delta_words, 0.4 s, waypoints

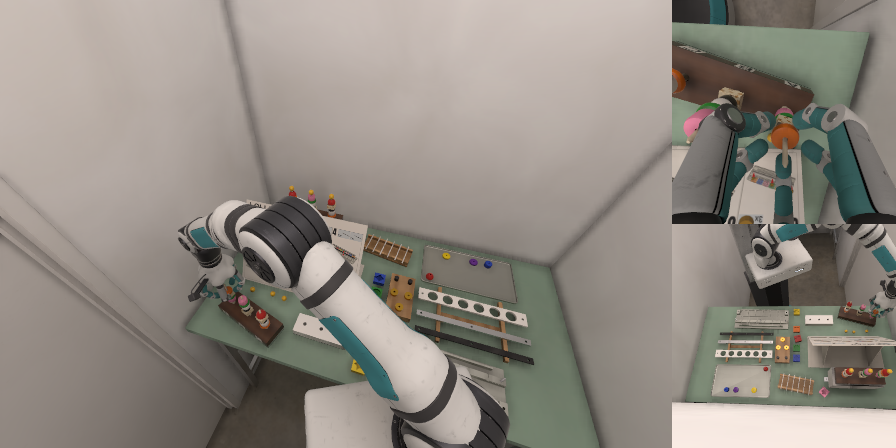R -338 756 451, 0 100 0, -36 0 93, 38, tips 0 -27 147, 27 -9 147, 16 23 146, -16 21 146, -24 -8 146. Base. Camera 877, 0 72 70, 100 0 0

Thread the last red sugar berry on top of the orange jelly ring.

R up 5 open 2t500499500i499501500m501499500r499501500l498500500 B500500500
